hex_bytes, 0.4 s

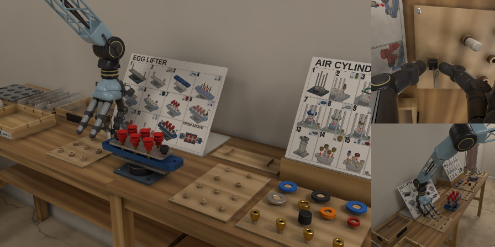R -266 553 1399, -3 100 -5, -57 -5 -82, 20, tips 0 -24 175, 30 120 161, 0 20 177, -30 121 160. Base. Camera 1381, 0 36 93, 100 1 0

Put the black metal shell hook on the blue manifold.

8007FA830800800800DA38007E58198007D48268008428228008057EF800800800
